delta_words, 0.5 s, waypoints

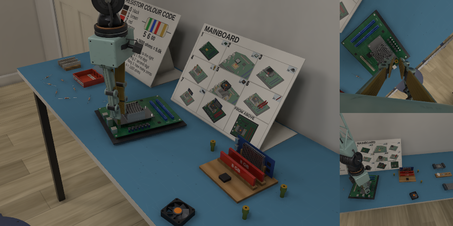R -161 541 935, -1 100 0, -34 0 -94, 23. Camera 632, 0 51 86, 100 0 0

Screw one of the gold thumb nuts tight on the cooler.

R right 0 ccw 41
